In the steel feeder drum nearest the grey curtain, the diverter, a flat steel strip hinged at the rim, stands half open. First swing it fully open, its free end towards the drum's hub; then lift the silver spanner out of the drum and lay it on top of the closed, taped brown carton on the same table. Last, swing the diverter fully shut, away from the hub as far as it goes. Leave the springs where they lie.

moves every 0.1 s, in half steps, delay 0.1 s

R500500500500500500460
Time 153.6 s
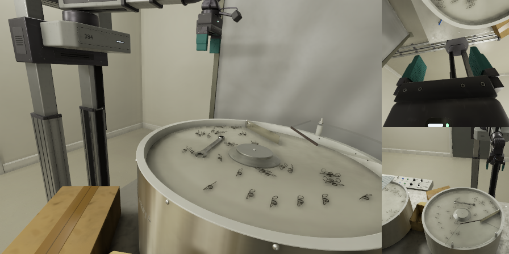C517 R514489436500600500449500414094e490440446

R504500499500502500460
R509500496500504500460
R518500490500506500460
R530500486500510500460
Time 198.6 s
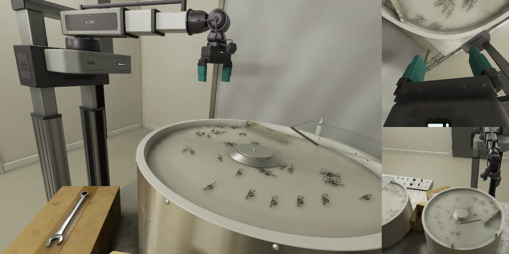C517 R519514430500600499413500450094e497465440

R489500506
hold
hold
hold
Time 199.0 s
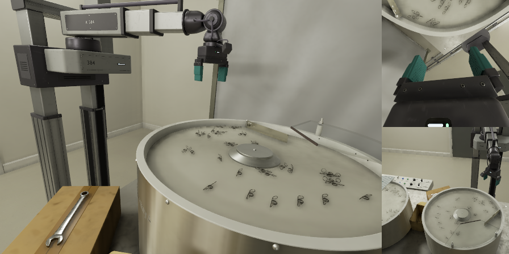C517 R517514431500600500413500450094e494465442

hold
hold
hold
hold
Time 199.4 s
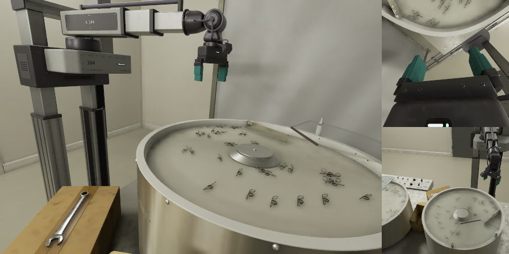C517 R517514431500600500413500450094e494465442

hold
hold
hold
hold
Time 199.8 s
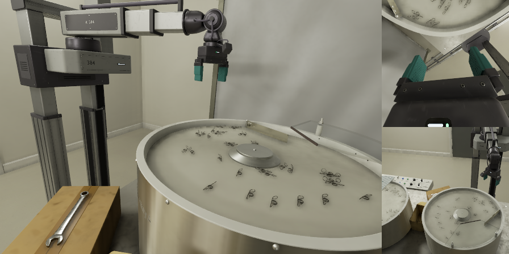C517 R517514431500600500413500450094e494465442

done
